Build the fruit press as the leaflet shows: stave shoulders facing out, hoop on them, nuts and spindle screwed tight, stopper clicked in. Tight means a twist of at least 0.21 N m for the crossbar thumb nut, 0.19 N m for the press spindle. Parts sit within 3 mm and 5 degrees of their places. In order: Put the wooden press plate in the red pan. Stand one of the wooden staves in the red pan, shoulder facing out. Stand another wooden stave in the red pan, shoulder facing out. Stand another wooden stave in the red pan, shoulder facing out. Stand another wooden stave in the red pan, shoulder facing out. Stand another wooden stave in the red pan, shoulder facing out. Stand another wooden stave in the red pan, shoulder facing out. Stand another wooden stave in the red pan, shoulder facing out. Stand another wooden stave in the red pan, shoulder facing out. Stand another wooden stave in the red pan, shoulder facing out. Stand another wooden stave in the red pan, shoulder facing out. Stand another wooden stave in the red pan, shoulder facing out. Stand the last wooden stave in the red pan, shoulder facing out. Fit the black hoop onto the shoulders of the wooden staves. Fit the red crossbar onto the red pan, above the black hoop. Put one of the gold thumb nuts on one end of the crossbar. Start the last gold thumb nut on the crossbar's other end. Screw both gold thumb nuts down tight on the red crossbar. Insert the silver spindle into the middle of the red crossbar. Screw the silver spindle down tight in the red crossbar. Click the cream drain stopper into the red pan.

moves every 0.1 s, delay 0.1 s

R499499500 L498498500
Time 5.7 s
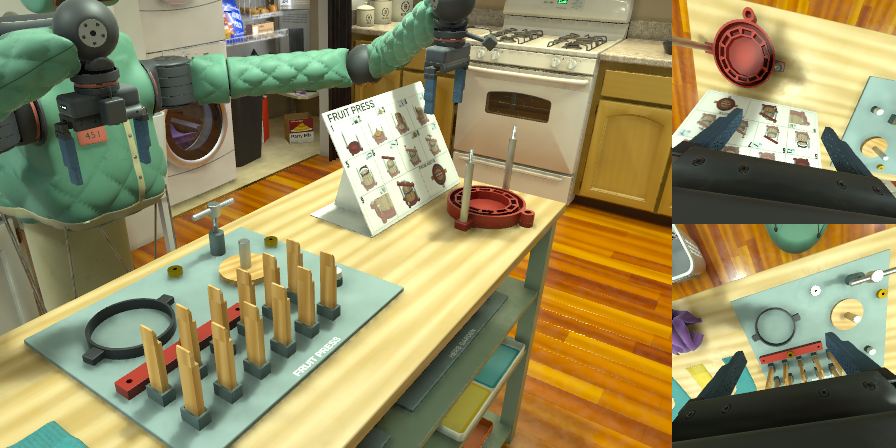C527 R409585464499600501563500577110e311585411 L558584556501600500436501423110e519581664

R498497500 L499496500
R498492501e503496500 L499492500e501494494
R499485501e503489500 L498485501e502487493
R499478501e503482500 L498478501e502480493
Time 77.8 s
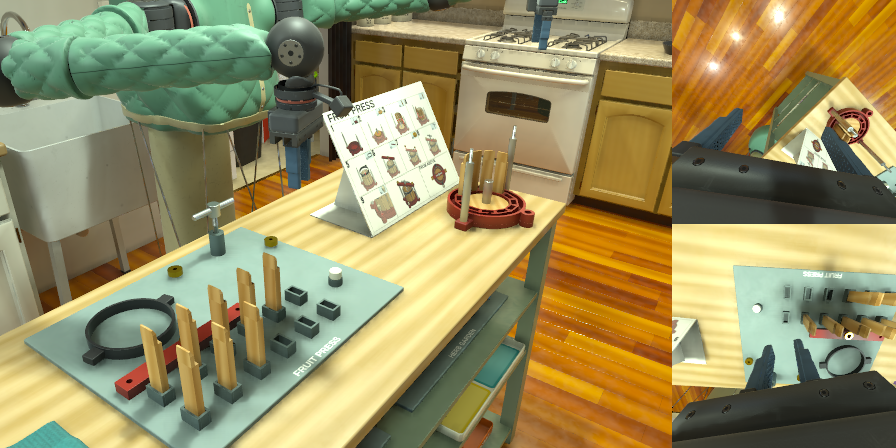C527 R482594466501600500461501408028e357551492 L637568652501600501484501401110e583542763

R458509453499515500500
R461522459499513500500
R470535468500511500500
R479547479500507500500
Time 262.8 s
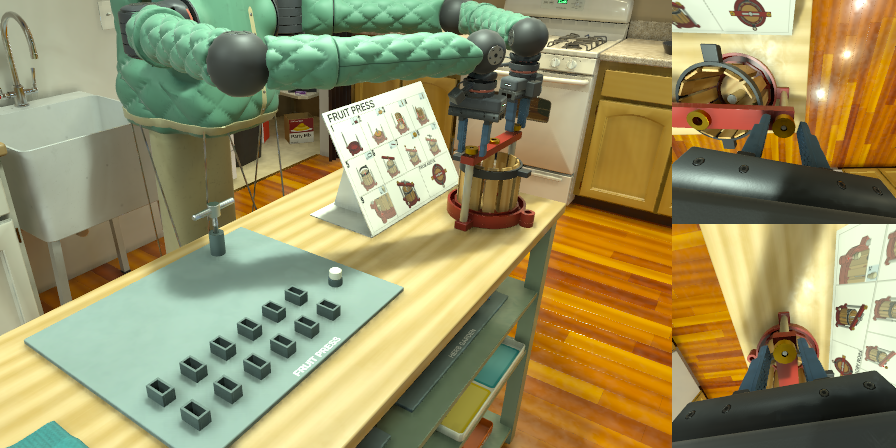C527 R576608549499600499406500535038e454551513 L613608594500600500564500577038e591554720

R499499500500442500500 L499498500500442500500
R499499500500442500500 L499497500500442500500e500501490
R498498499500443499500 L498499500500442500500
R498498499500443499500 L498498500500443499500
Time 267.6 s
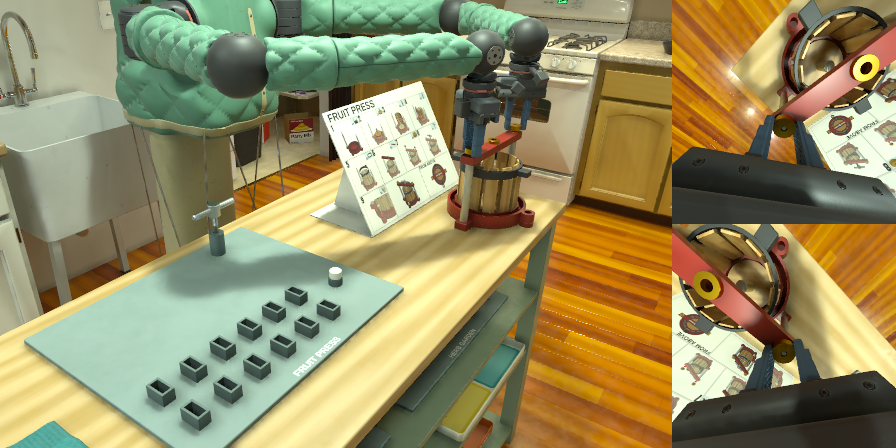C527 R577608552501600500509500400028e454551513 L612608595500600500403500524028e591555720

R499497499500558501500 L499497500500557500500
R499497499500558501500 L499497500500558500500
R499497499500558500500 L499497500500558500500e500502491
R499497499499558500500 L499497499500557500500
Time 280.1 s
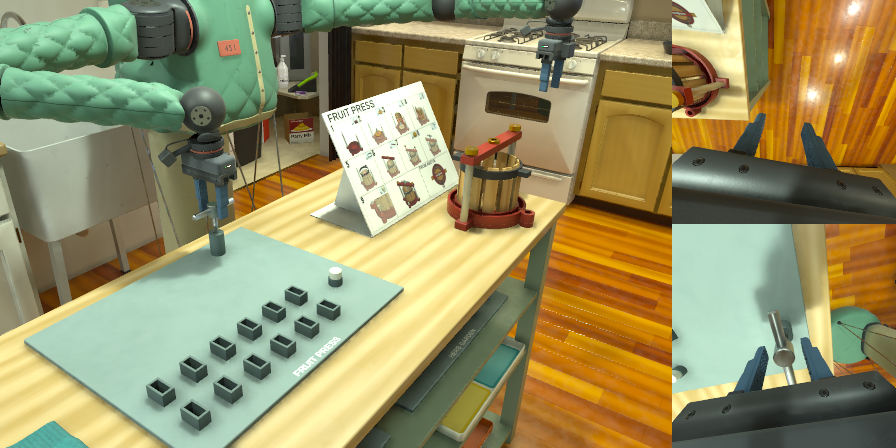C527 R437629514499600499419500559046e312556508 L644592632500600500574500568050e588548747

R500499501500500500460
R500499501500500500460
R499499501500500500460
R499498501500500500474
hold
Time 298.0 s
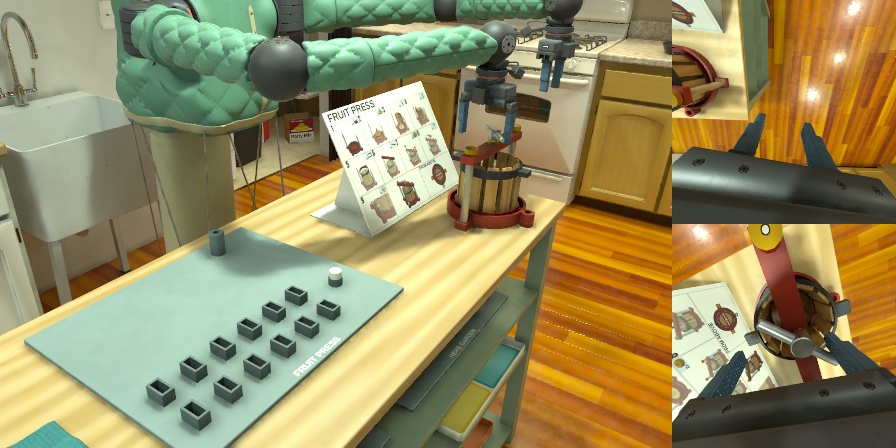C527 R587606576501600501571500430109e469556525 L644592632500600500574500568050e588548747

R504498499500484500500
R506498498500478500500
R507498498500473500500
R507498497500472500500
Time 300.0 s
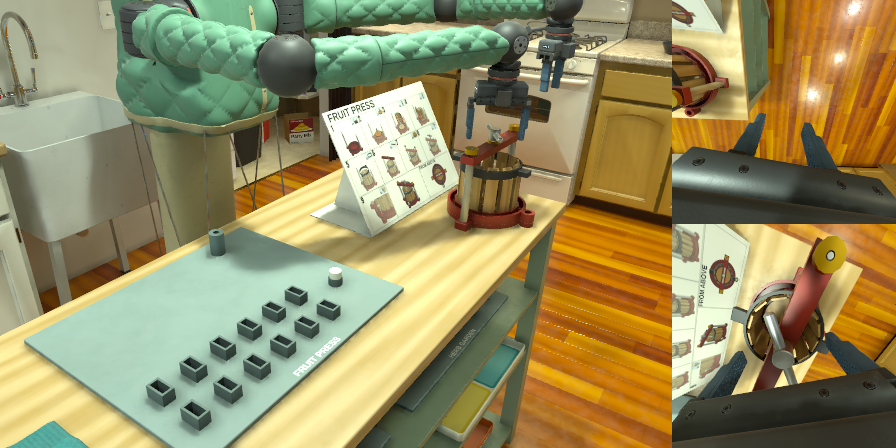C527 R593606574500600501600500493109e474555529 L644592632500600500574500568050e588548747

R498498500500500500460
R498498500500500499460
R498498500500500499460
R499498500500500500460
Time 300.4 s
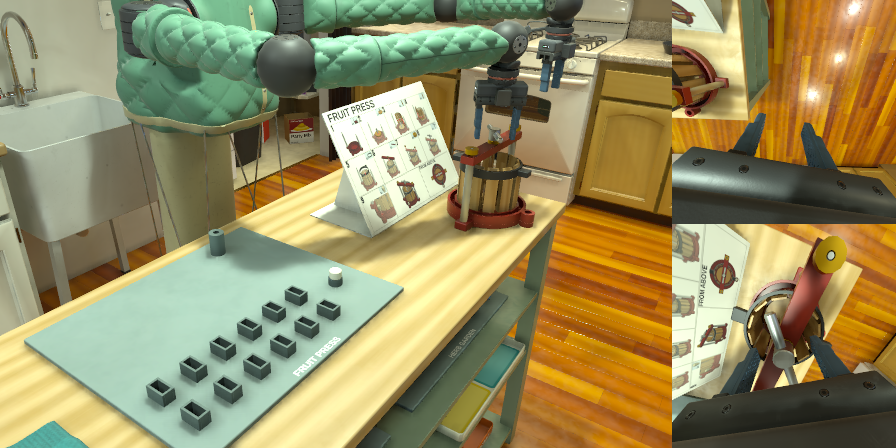C527 R593606574500600501600500493069e473555529 L644592632500600500574500568050e588548747

R499498500500500500460
R498498500500500500460
R498499500500500500460
R498499500500500500472
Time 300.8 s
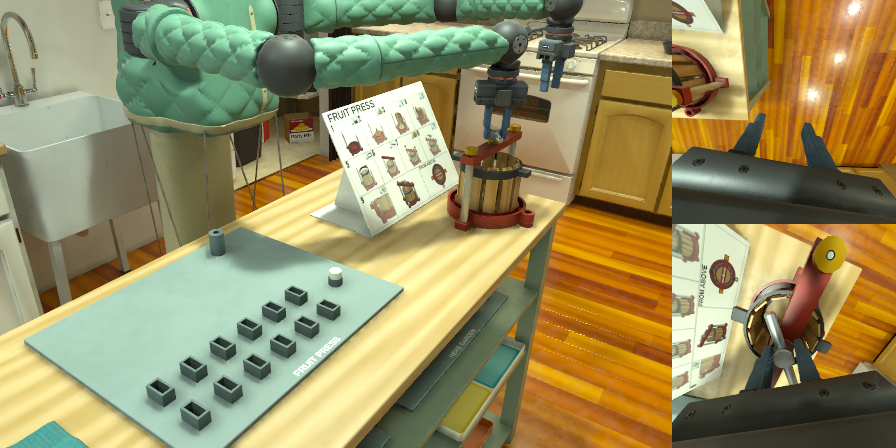C527 R593606574500600501600500493025e474555529 L644592632500600500574500568050e588548747

hold
R499499500500503500500
R499499500500521500500
R499499500500539500500
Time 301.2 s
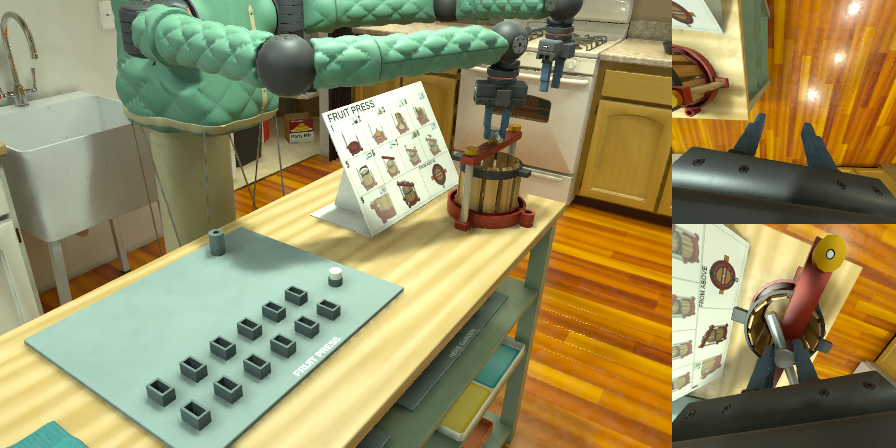C527 R593606574500600501598500482025e474555529 L644592632500600500574500568050e588548747

R499498500500543500500
R499498500500537500500
R499498500500532500500
R499498501500526500500
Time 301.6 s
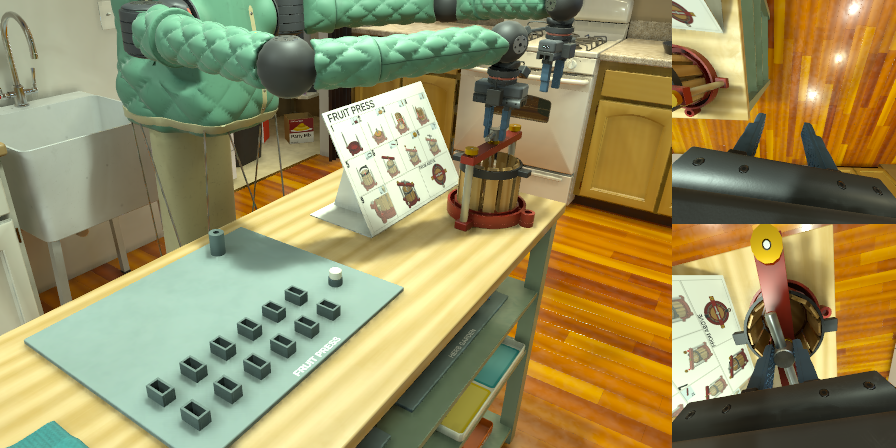C527 R594606574500600501575500434025e474555529 L644592632500600500574500568050e588548747

R498498500500516500500
hold
R498498500500502500500
hold
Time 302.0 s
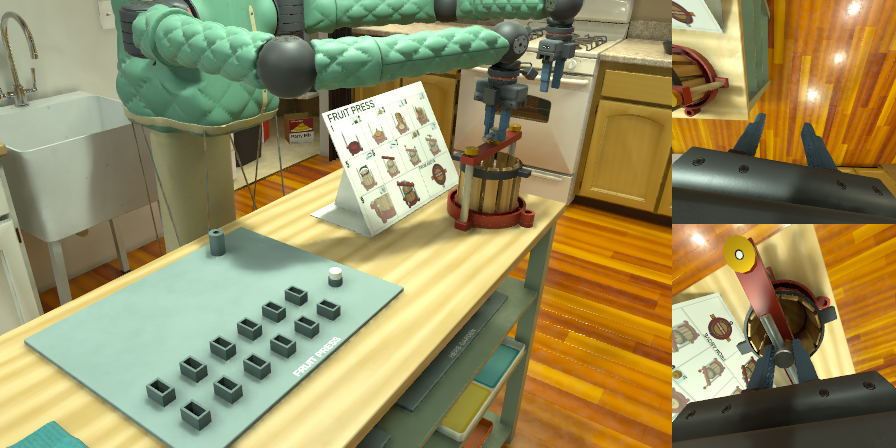C527 R594606574500600501566500425025e474555529 L644592632500600500574500568050e588548747

R498498500500501500521
hold
hold
hold
R498496500
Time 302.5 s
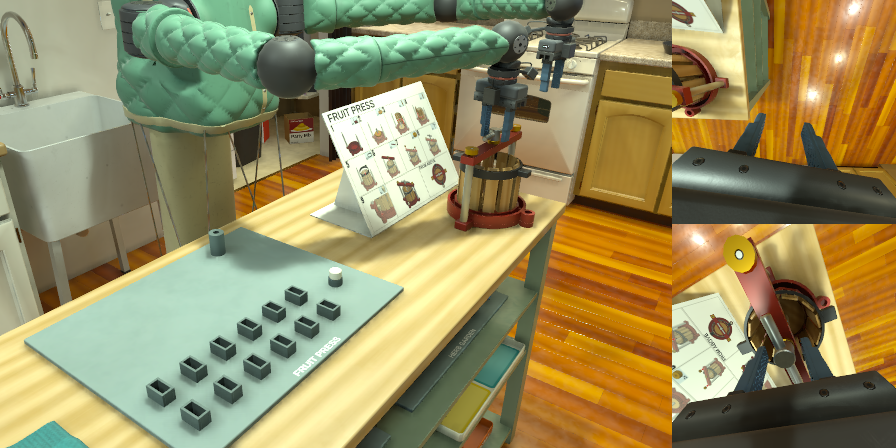C527 R594606574500600501565500424046e474555529 L644592632500600500574500568050e588548747

R498486500
R499473500
R498457499
R493448496501500499500
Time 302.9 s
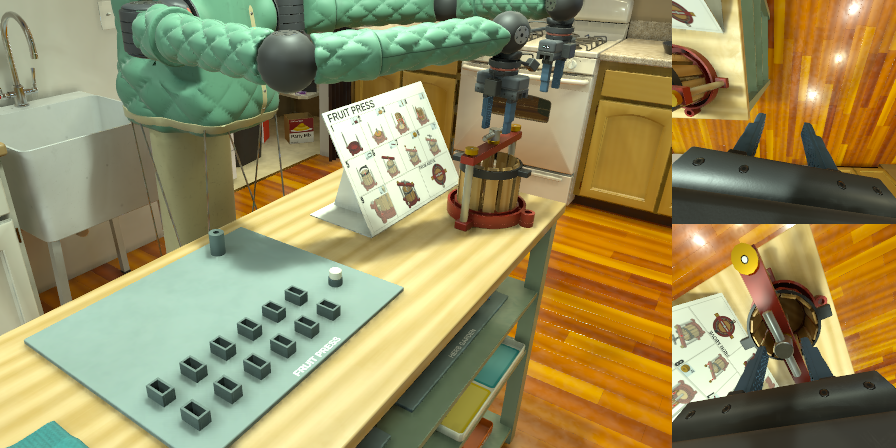C527 R594597574500600501565500424046e474550529 L644593632500600500574500568050e588548747

R481454483503498496500
R468471470506497493500
R459490460508496492500
R456503459508495492500
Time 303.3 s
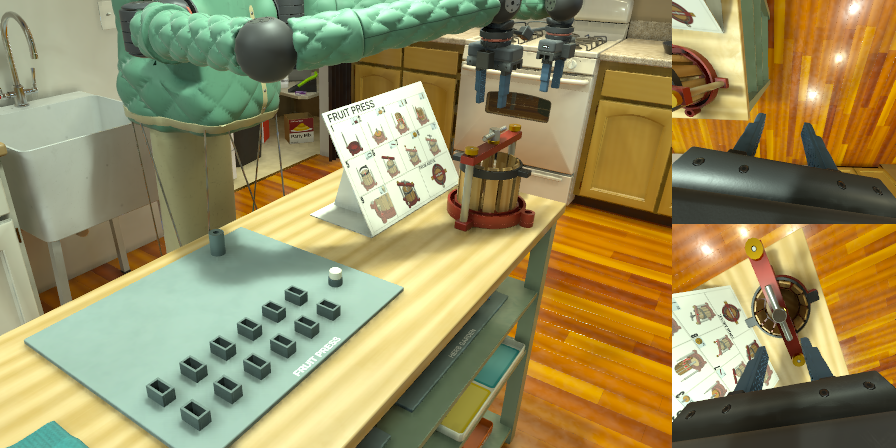C527 R583584564509599508568500427046e459548517 L644592632500600500574500568050e588548747

R456513461508495492500
R456515462508496492500
R456517463509496492500
R455517462509495492500
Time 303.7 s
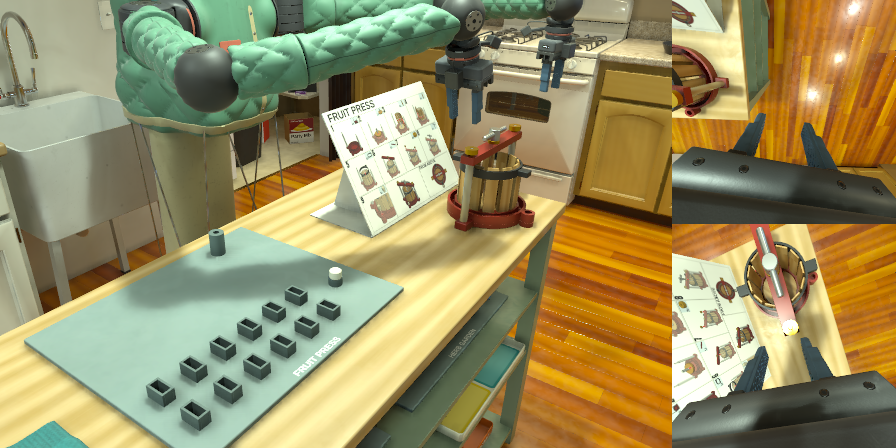C527 R566590547519596520573500431046e434558503 L644592632500600500574500568050e588548747

R455518461509495492500
R456517462509495493500
R458518462509495493500
R458519461509496493500
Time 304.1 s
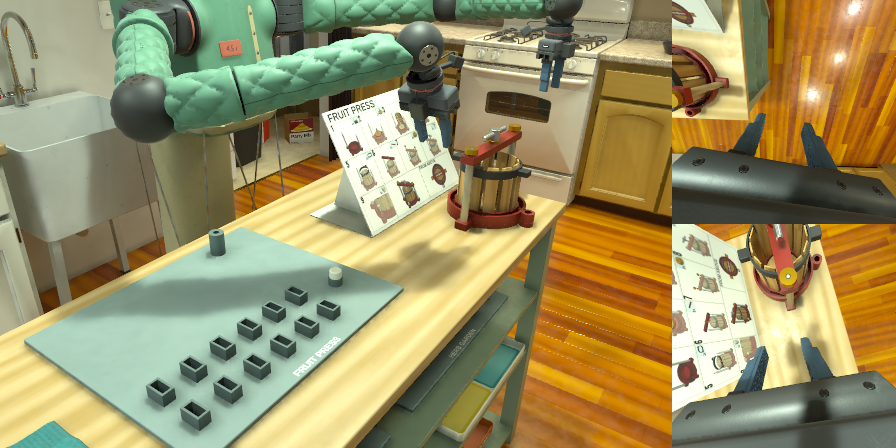C527 R547598531527590533577500437046e408570495 L644592632500600500574500568050e588548747

R458517462509496493500e453520495
R456517461509495493500e453518497
R455516462509495493500
R455517463509496494500
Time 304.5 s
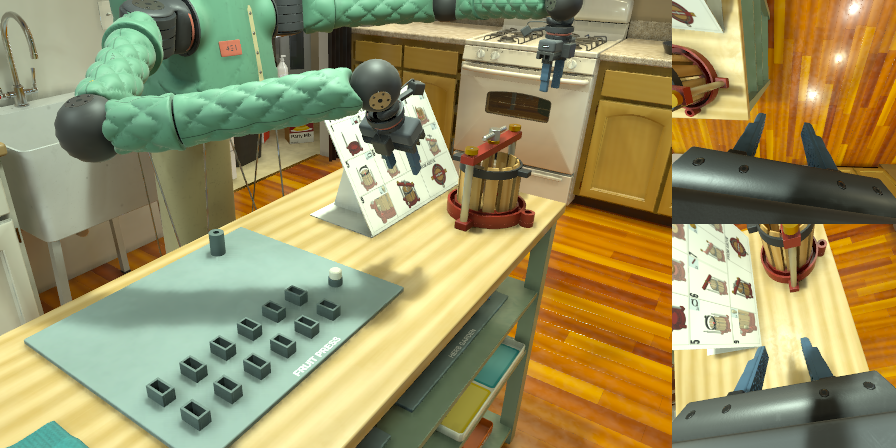C527 R530605515534582546581500442046e386577493 L644592632500600500574500568050e588548747

R456519463510496494500
R458521462510495494500
R459525464509495494500
R461528466508496494500
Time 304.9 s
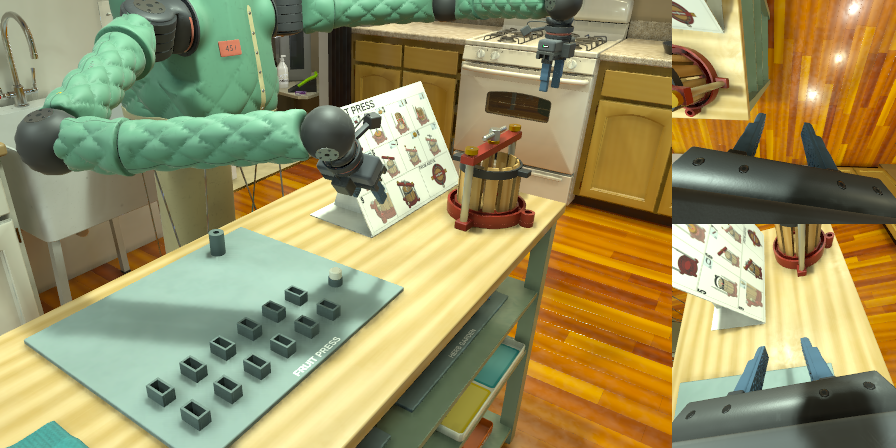C527 R513614499537572559585500447046e369583494 L644592632500600500574500568050e588548747

R465536470508497495500e486516505
R471543477507497496500
R482550486
R492551495
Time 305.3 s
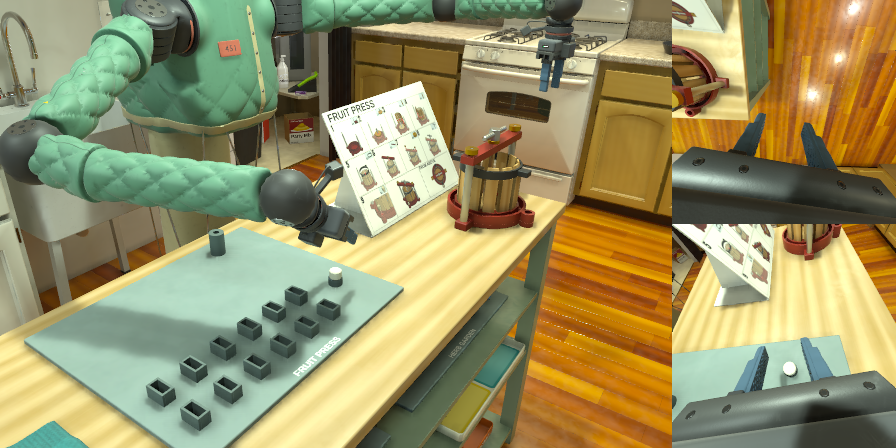C527 R501632488538564567587500450046e362589497 L644592632500600500574500568050e588548747

R499541500
R500528501
R500512501500500500500
R499504502
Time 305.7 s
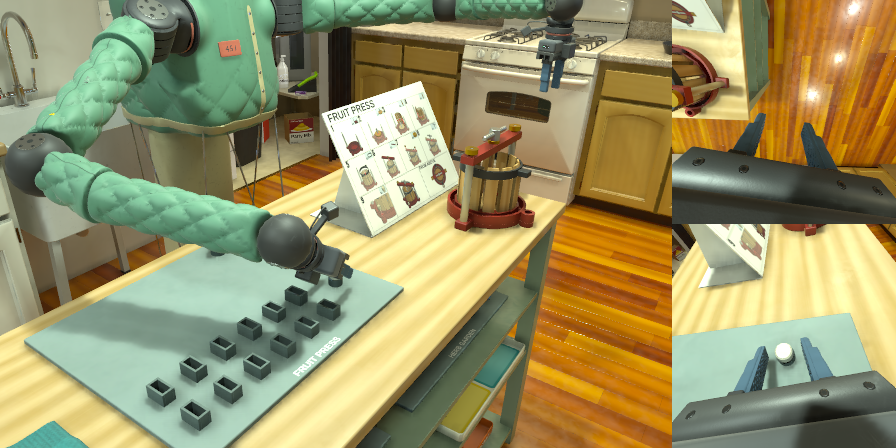C527 R500645487538563567587500451046e363594498 L644592632500600500574500568050e588548747

hold
hold
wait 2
R501498501
hold
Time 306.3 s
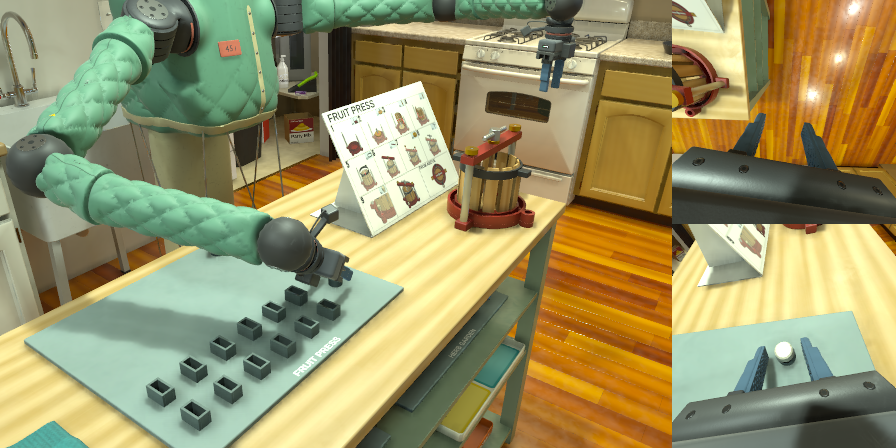C527 R501645488538563567587500451046e363595498 L644592632500600500574500568050e588548747

hold
hold
R500499501500500500460
R500499501500500500460
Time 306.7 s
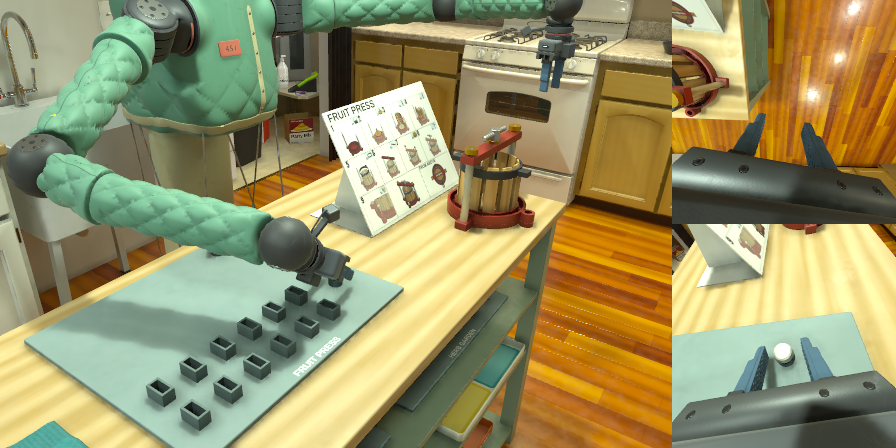C527 R501645488538563567587500451040e363595498 L644592632500600500574500568050e588548747

R500499501500500500460
R499498501
hold
hold
R499491501
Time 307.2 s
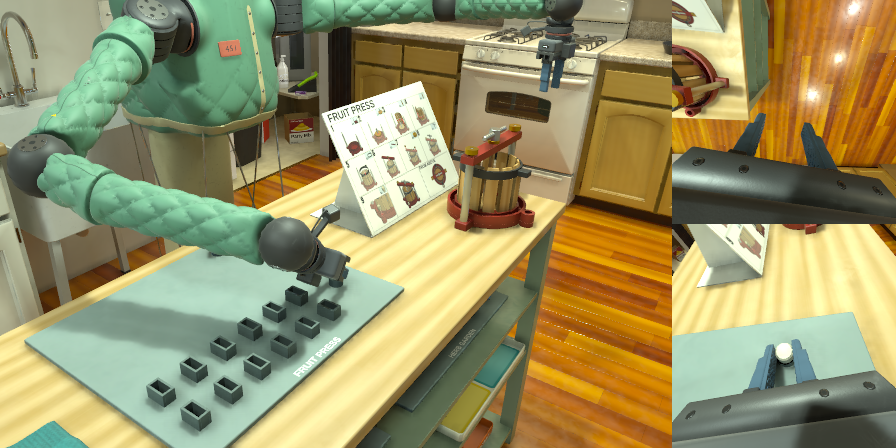C527 R501645488538563567587500451022e363595498 L644592632500600500574500568050e588548747

R500479501
R509469506
R525467515e526496496
R542475524e541500496
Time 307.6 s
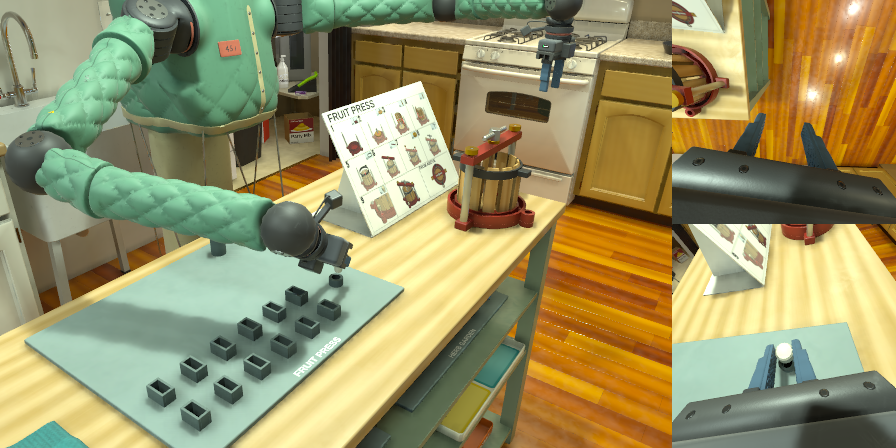C527 R506635490538563567587500451022e366592497 L644592632500600500574500568050e588548747

R552488528e550506499
R556496531
R557497532
R557499533
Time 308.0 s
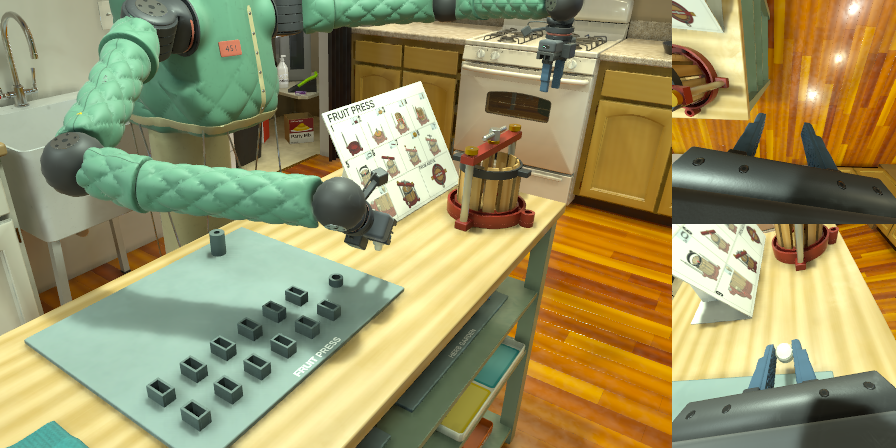C527 R528632503538563568587501451022e385594497 L644593632500600500574500568050e588548747

R555499530
R556499531
R557499531
R557499532e563503515
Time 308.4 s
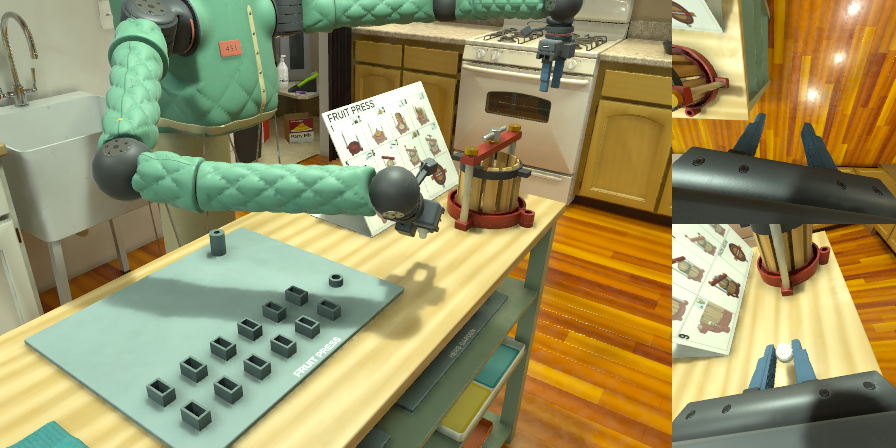C527 R552633515538563568587501451022e406597501 L644592632500600500574500568050e588548747

R556497532e563500517
R555497531
R555498530
R555499529
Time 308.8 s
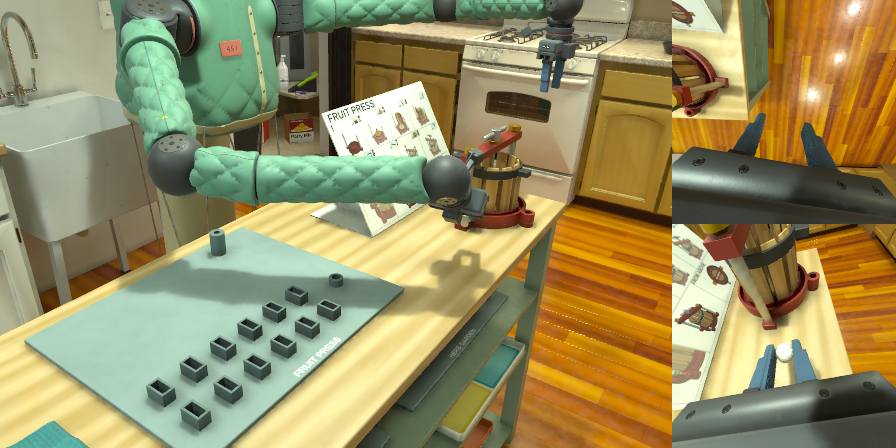C527 R576632529538563568587501451022e429597508 L644592632500600500574500568050e588548747

R556499530
R555499530
R552501530
R545503527
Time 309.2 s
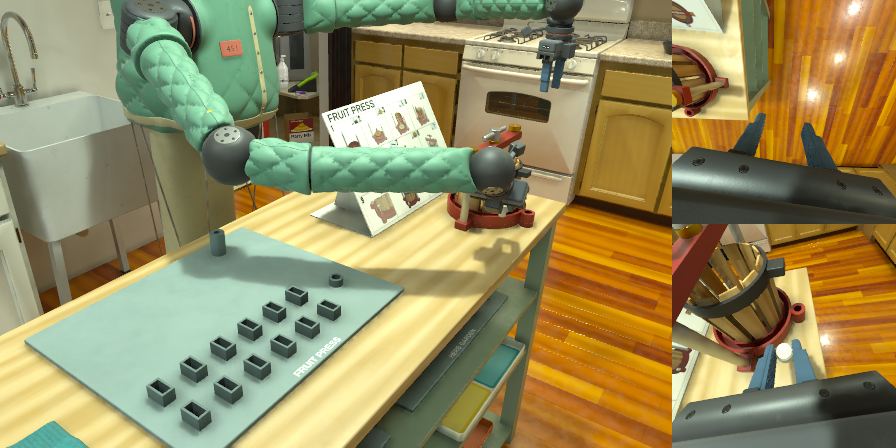C527 R599633541537563568587501451022e452595520 L644593632500600500574500568050e588548747

R534504522
R523507518
R513509515
R506508510
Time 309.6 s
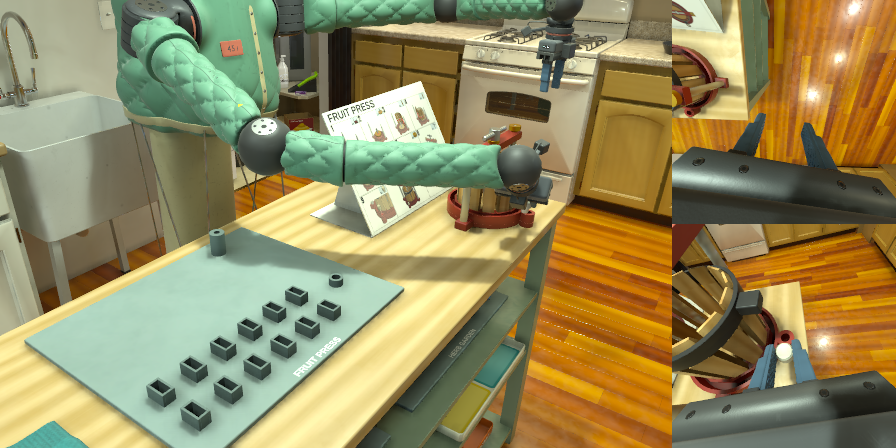C527 R611637550538564567587500451022e463595529 L644592632500600500574500568050e588548747

R501504504
hold
hold
hold
R499497502
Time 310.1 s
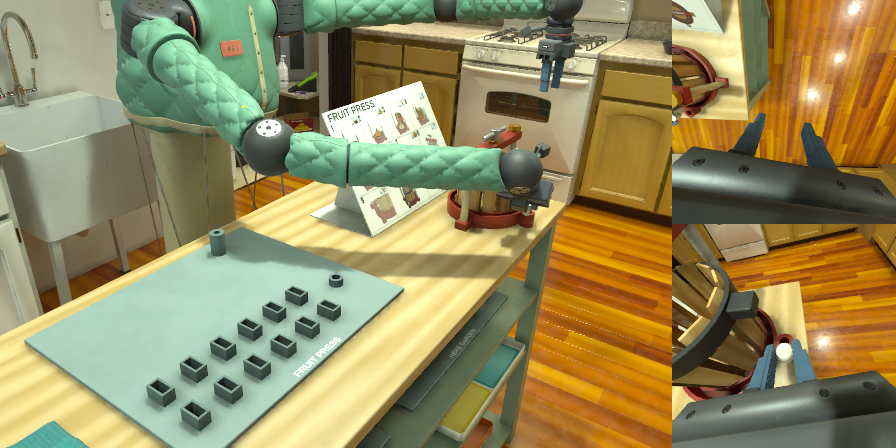C527 R611638551538564567587500451022e464596530 L644592632500600500574500568050e588548747

R500498503
R501498504
R501498504
R500498504
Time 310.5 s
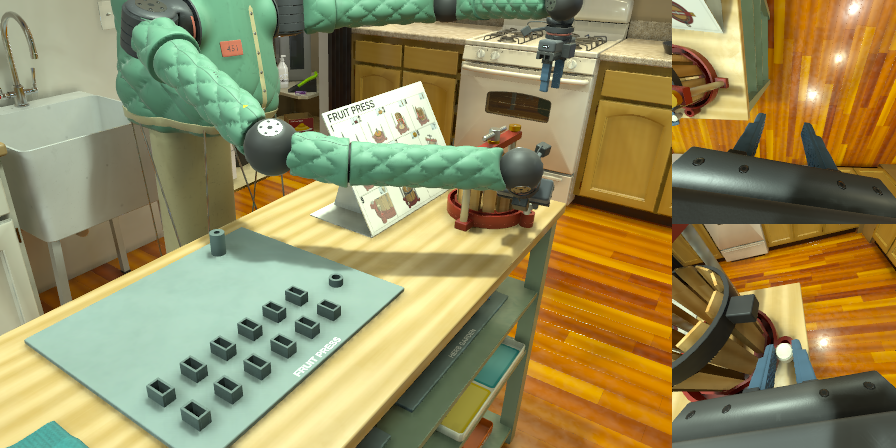C527 R612638553538564567587500451022e465596531 L644592632500600500574500568050e588548747

R500498504
R501498504
R501498505
R501498505
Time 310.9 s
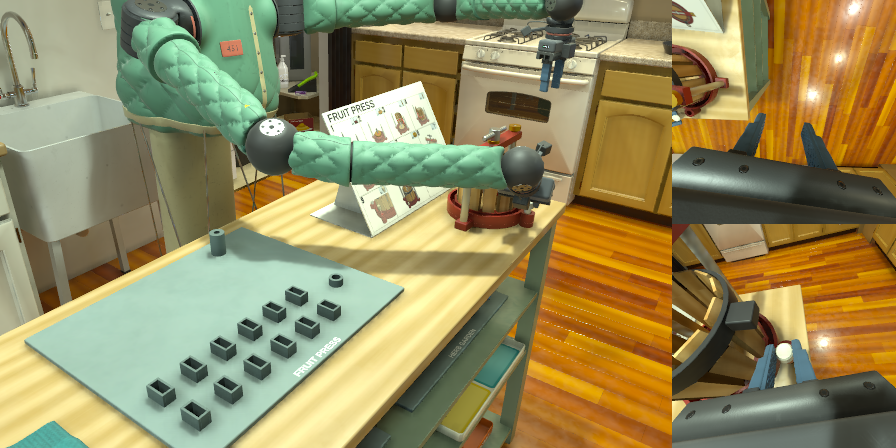C527 R613638554538564567587500451022e466596531 L644592632500600500574500568050e588548747

R500499505
R500499504
R501499504
R501498504
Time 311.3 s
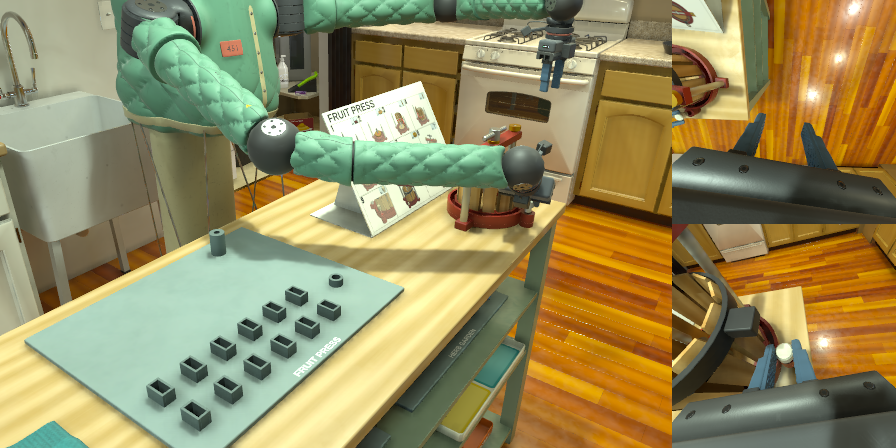C527 R614638556538564567587500451022e467596532 L644592632500600500574500568050e588548747

R501497505
R500498504
hold
hold
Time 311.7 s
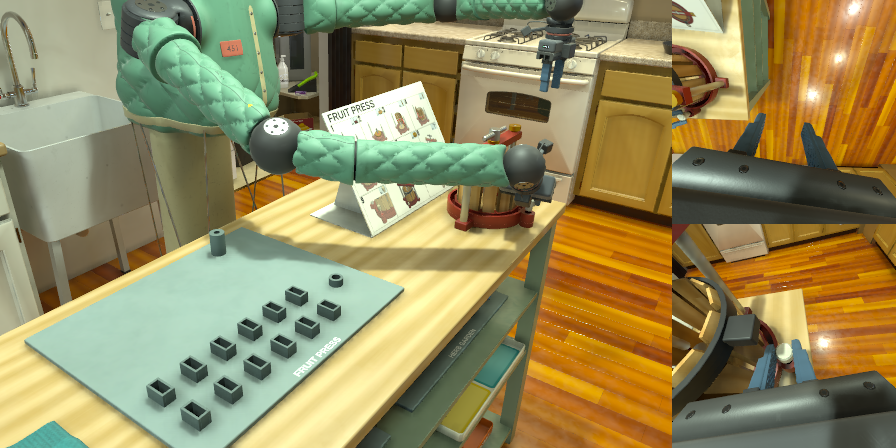C527 R615639558538564567587500451022e467596533 L644592632500600500574500568050e588548747

R498501500
R498503500
R498504500
R498502500
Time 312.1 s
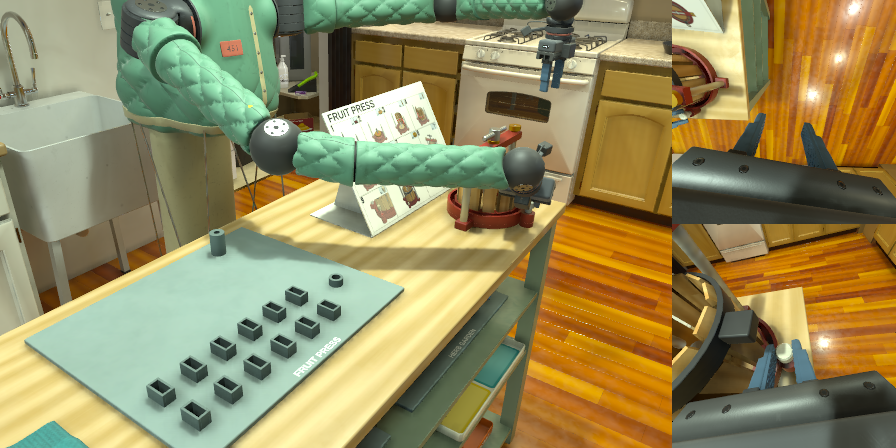C527 R615640558538563567587500451022e467597533 L644592632500600500574500568050e588548747

R498503500
R499503500
R499503501
R498503501
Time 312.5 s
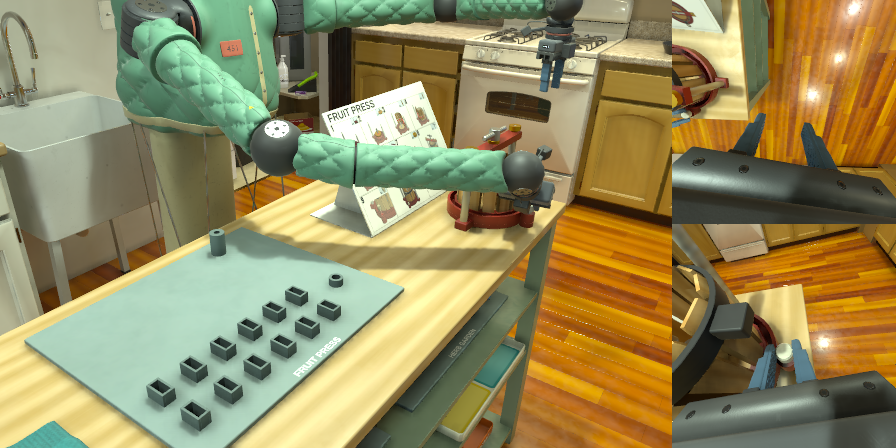C527 R615642558538564567587500451022e468598534 L644592632500600500574500568050e588548747

R498504500
R498503500
hold
hold
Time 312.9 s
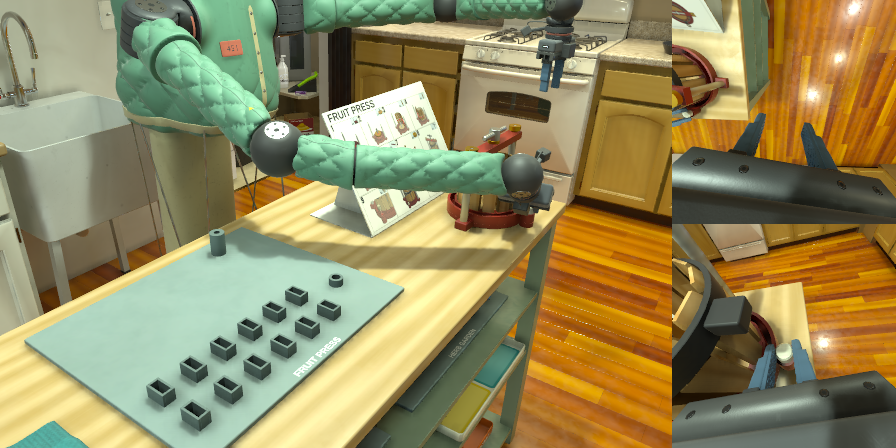C527 R615643557538563567587500451022e467598534 L644592632500600500574500568050e588548747

R499499501
R499497501
hold
hold
hold
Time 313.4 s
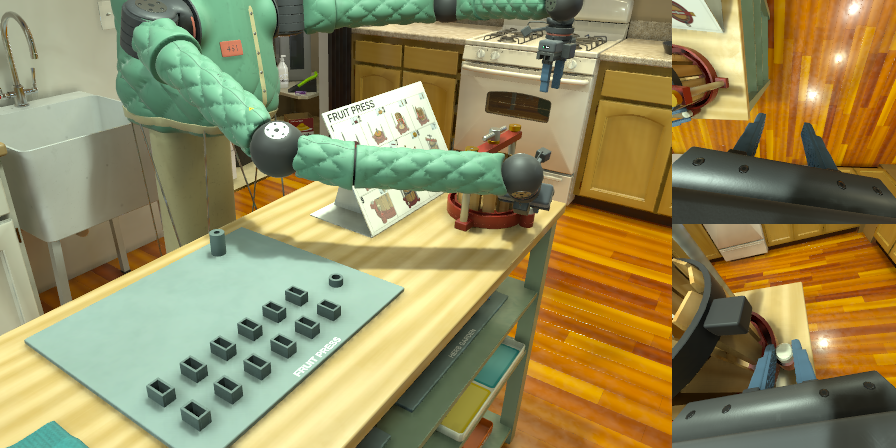C527 R615643557538564567587500451022e467598534 L644592632500600500574500568050e588548747

hold
hold
R499497501500500500515
R499497501500500500509
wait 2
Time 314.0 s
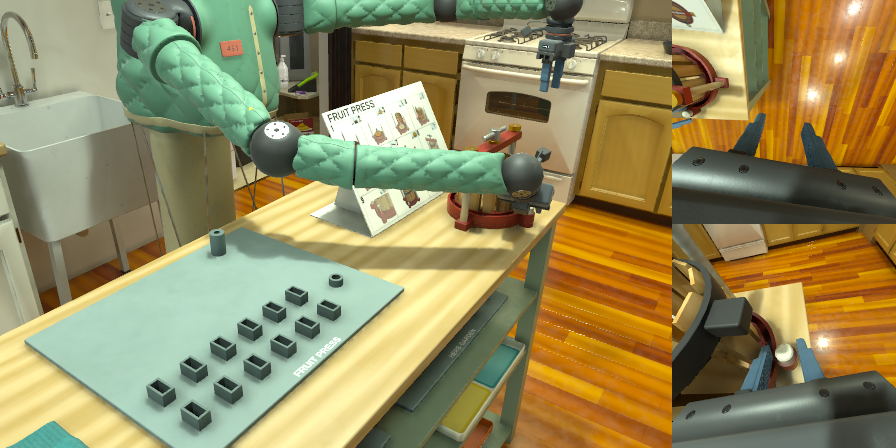C527 R615643558538564567587500451032e468598534 L644592632500600500574500568050e588548747

hold
hold
R495494496
R491487489
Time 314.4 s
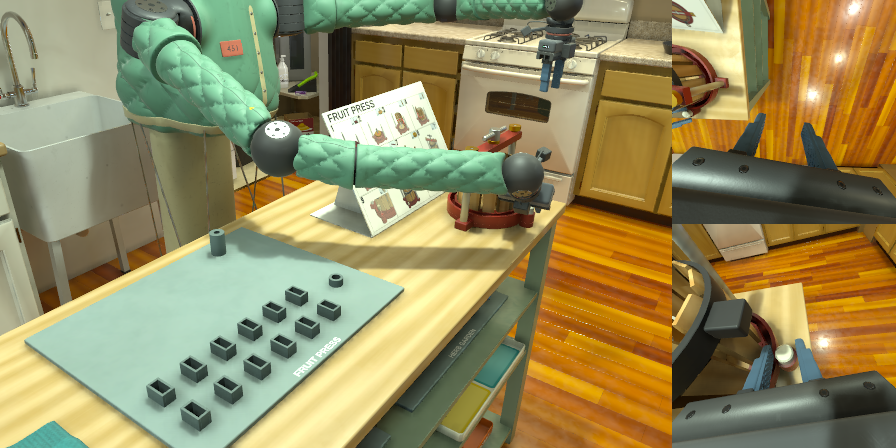C527 R614643557538564567587500451031e467598534 L644592632500600500574500568050e588548747

R488477480
R486467472
R487461468
R491458468
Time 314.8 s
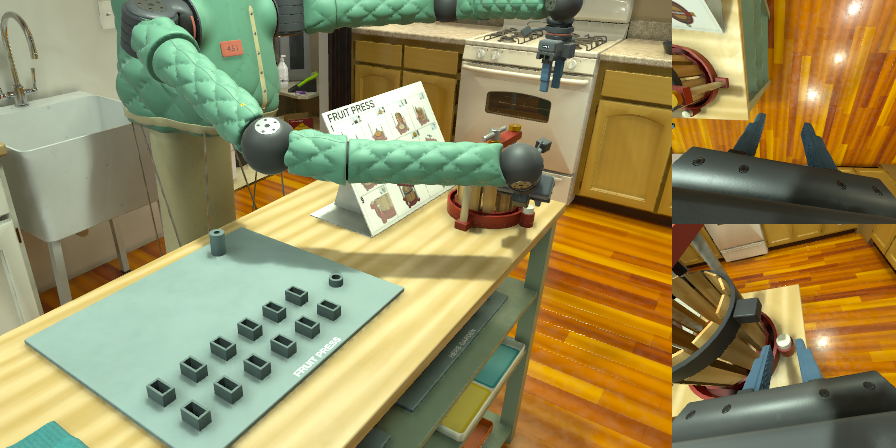C527 R610631547538564567587500450031e463593527 L644592632500600500574500568050e588548747

R495464474
R497473482
R498484489
R498491495
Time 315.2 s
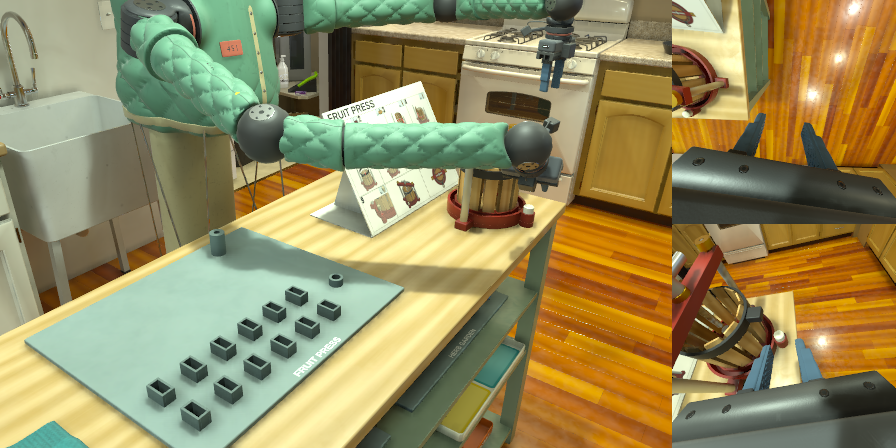C527 R609620538538564567587500451031e463586525 L644592632500600500574500568050e588548747

hold
hold
hold
R498498500
hold
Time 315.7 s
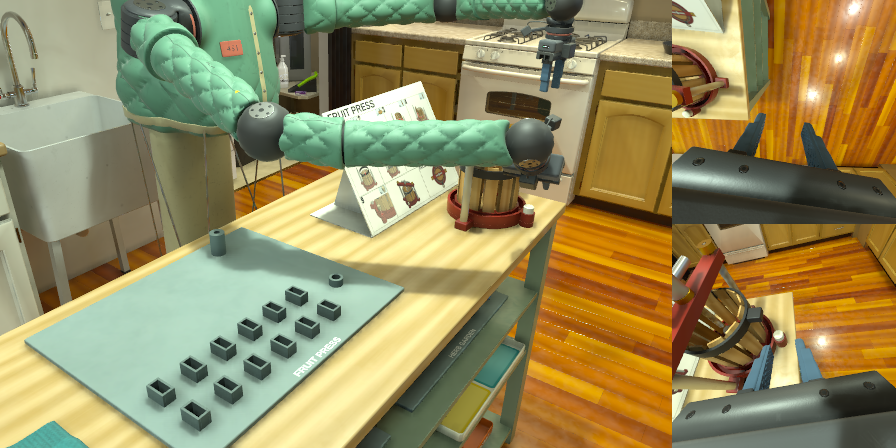C527 R609619538538564567587500451031e463586525 L644592632500600500574500568050e588548747

R497498499
hold
R497498500
hold
hold
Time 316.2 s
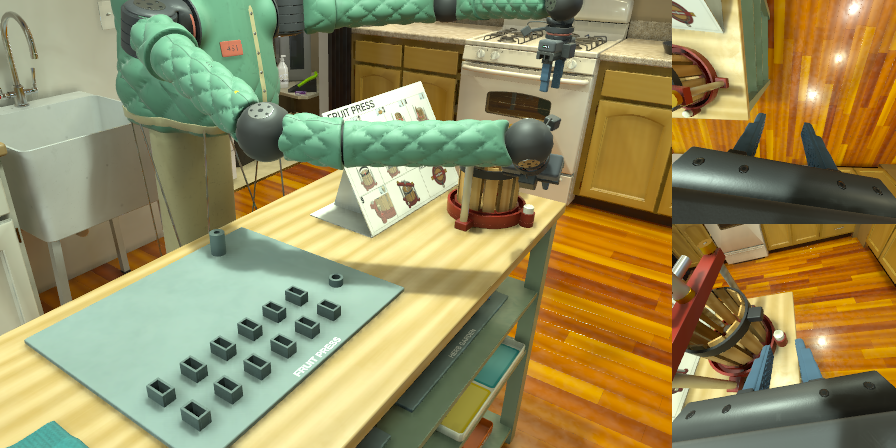C527 R609619538538564567587500451031e462586525 L644592632500600500574500568050e588548747

hold
hold
hold
hold
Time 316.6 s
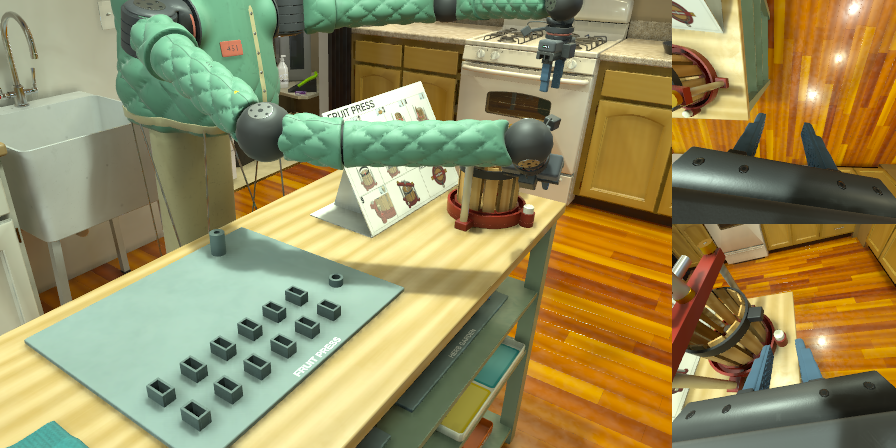C527 R609619538538564567587500451031e462586525 L644592632500600500574500568050e588548747

hold
hold
hold
hold
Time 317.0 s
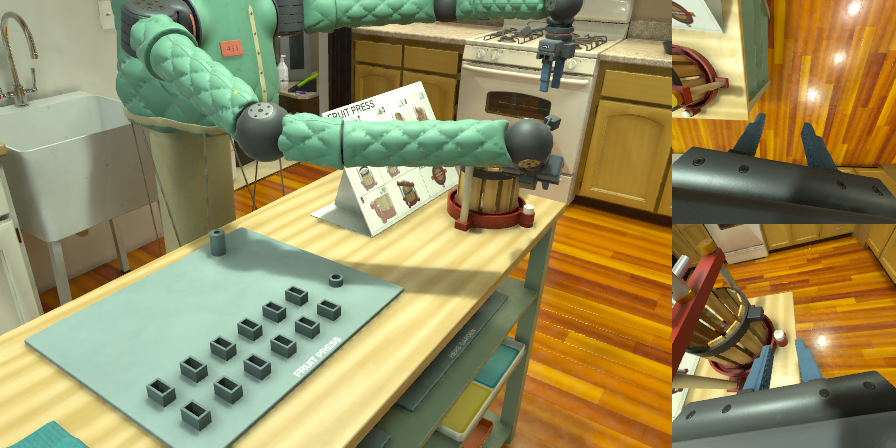C527 R609619538538564567587500451031e462586525 L644592632500600500574500568050e588548747

done
